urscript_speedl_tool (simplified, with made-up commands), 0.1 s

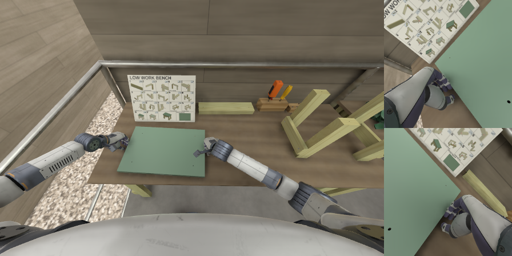R 90 666 351, 0 100 0, -19 0 98, 14, tips 15 32 124, 20 61 125, 4 62 125, -13 63 122, -27 65 109. L -399 668 386, 0 100 0, -32 0 -95, 14, tips 15 -32 124, 20 -61 125, 4 -62 125, -12 -62 122, -28 -65 109. Base. Head 0 52. Camera 687, 0 79 62, 100 0 0

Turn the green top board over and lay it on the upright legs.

right: speedl(in_tool([-0.101, -0.112, 0.001, -0.01, -0.02, -0.04]), a=5)
right: rq_move(216)
right: set_thumb([0.000, 0.000, 0.000])
right: set_index([0.000, 0.000, 0.000])
right: set_middle([0.000, 0.000, 0.000])
right: set_ring([0.000, 0.000, 0.000])
right: set_little([0.000, 0.000, 0.000])
left: speedl(in_tool([0.146, 0.066, -0.007, -0.02, -0.04, -0.05]), a=5)
left: rq_move(216)
left: set_thumb([0.000, 0.000, 0.000])
left: set_index([0.014, 0.002, -0.003])
left: set_middle([0.000, 0.000, 0.000])
left: set_ring([0.000, 0.000, 0.000])
left: set_little([0.000, 0.000, 0.000])
set_base([0.000, 0.000, 0.00])
set_head([0.00, 0.00])
